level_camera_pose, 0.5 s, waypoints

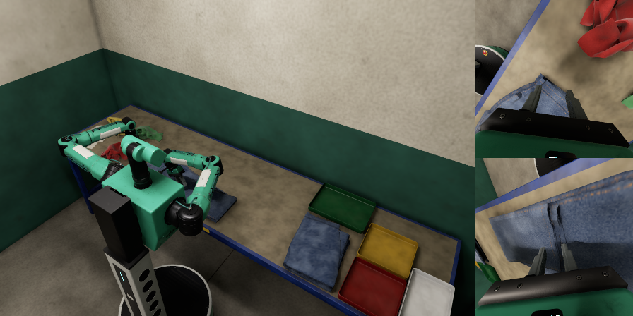R -337 1405 1477, 42 86 -29, -71 51 49, 31. L -681 1329 1726, 0 100 0, 8 0 100, 50. Base. Camera 1470, 0 63 78, 100 0 0
R416851619542586471429551549031 L330832681500600500508500600050 B500500500

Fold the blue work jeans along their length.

R414850620539588473427547550034
